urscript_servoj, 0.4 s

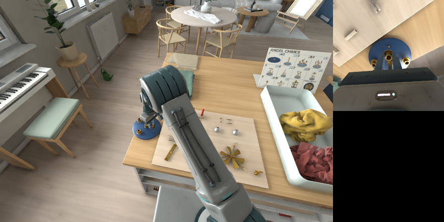R joints -46 49 -13 92 15 40 -34, 505 339 74, 0 0 -100, -87 50 0, 20. Torso joints 613. Base. Head 10 48. Camera 1 164 782, 66 12 -74, 17 -99 0
servoj([-0.8019, 0.8609, -0.2194, 1.6133, 0.2607, 0.6994, -0.5902])
rq_move(209)
set_torso([0.613])
set_base([0.000, 0.000, 0.0000])
set_head([0.1734, 0.8386])

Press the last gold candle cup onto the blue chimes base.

servoj([-0.7989, 0.8523, -0.2171, 1.6376, 0.2607, 0.6836, -0.5960])
rq_move(255)
